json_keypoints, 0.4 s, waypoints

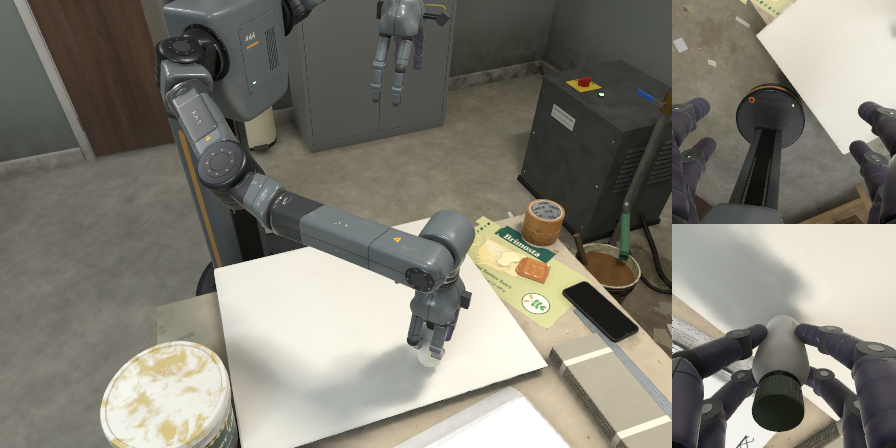R 774 -422 130, 0 0 -100, 0 100 0, 24, tips 23 -24 175, 22 19 175, -22 17 175, -22 -21 175. L 536 -67 476, -5 2 -100, 11 -99 -2, 144, tips 22 82 176, 22 -81 176, -22 -81 176, -22 81 176. Camera 925 -1021 967, -38 64 -66, 88 47 -5
{"right": {"points": [773.6, -421.4, 249.6, 773.9, -443.7, 129.7, 773.8, -399.8, 129.6], "thumb": [22.8, -23.7, 175.2], "index": [22.1, 19.5, 175.2], "middle": [-22.1, 17.0, 174.6], "ring": [-22.1, -20.7, 175.4]}, "left": {"points": [542.0, -68.9, 595.7, 545.7, -148.2, 474.1, 526.9, 14.3, 477.6], "thumb": [22.1, 81.6, 176.1], "index": [22.1, -81.3, 176.2], "middle": [-22.1, -81.3, 176.2], "ring": [-22.1, 81.3, 176.1]}}

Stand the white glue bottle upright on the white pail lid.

{"right": {"points": [739.1, -456.9, 310.2, 739.1, -471.1, 190.2, 739.1, -442.7, 190.2], "thumb": [21.7, -10.5, 170.1], "index": [22.1, -1.6, 166.1], "middle": [-22.1, -1.1, 166.6], "ring": [-22.1, 1.5, 166.4]}, "left": {"points": [567.4, -69.6, 551.2, 578.1, -135.3, 426.2, 521.0, 3.6, 439.1], "thumb": [22.1, 75.2, 178.3], "index": [22.1, -69.6, 178.6], "middle": [-22.1, -69.7, 178.5], "ring": [-22.1, 69.4, 178.5]}}
